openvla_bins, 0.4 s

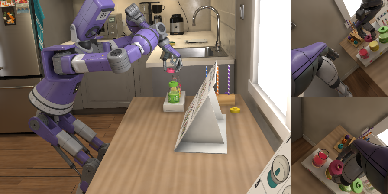R 134 -145 1743, -14 95 27, 99 13 7, 37, tips 15 20 124, 24 73 126, 5 71 125, -10 42 56. L 33 -302 1907, 7 96 28, -96 -2 29, 96, tips 15 12 123, 21 -106 124, 4 -106 125, -13 -107 122. Base. Camera 548, -6 -96 -28

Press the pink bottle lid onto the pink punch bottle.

147 129 158 128 122 128 60 128 128 128 128 128 128 128 128 128 128 128 128 128 128 128 128 128 128 255 128 128 128 128 128 128 128 128 128 128 128 128 128 128 128
